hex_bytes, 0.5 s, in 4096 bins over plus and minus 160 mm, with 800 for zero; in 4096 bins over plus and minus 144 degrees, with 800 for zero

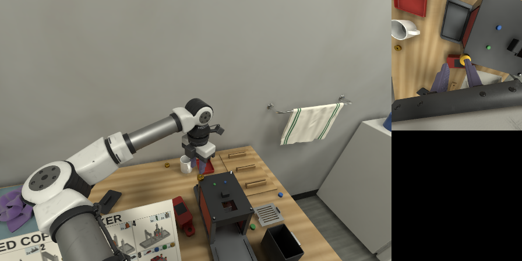R 7 461 439, -1 100 1, 70 1 -72, 32. Base. Camera 679, 0 57 82, 100 0 0

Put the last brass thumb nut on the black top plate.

91F1A79C27FF800667B5C800800800
